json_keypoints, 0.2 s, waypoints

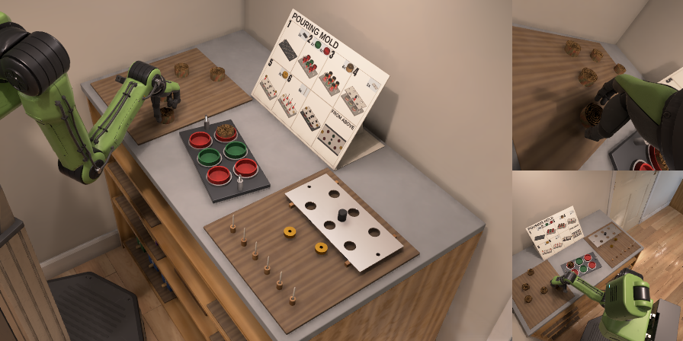R 505 -124 39, -1 0 -100, 99 10 -1, 61, tips 15 8 125, 23 84 125, 6 84 125, -10 40 66. Base. Camera -576 -1015 1120, 64 34 -69, 48 -88 1
{"arm": {"points": [505.9, -124.1, 159.4, 465.0, -128.2, 39.6, 545.5, -119.8, 39.1], "thumb": [15.2, 8.4, 124.8], "index": [23.3, 84.4, 125.4], "middle": [6.1, 84.2, 125.5], "ring": [-10.1, 39.8, 66.1]}, "base": [0.0, 0.0, 0.000]}

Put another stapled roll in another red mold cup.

{"arm": {"points": [505.2, -123.8, 157.5, 468.2, -127.7, 37.6, 541.7, -120.2, 37.4], "thumb": [15.2, 12.2, 124.8], "index": [23.3, 79.8, 125.4], "middle": [6.1, 79.2, 125.5], "ring": [-10.1, 39.8, 66.2]}}
